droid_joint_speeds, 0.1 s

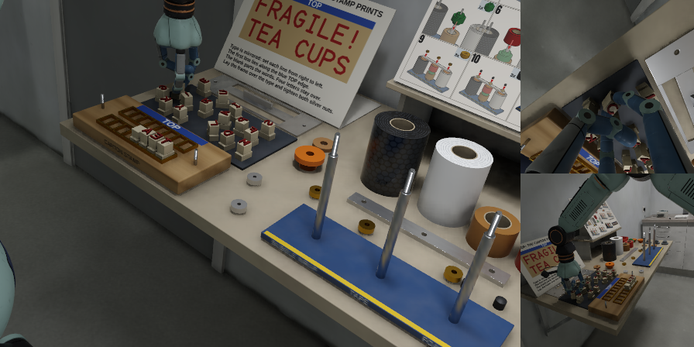R joints -14 36 85 -2 49 78, 530 140 39, 0 2 -100, 45 -89 -1, 27, tips 0 28 102, 17 9 148, -15 8 146. Torso joints 230. Base. Camera -232 -695 589, 66 50 -56, 66 -74 11

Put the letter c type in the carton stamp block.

[-0.01, -0.14, -0.02, 0.00, 0.15, 0.00, 0.92, 0.000, 0.000, 0.000, 0.000, 0.000, 0.000, 0.000, 0.000, 0.000, 0.000, 0.000, 0.000, 0.00]
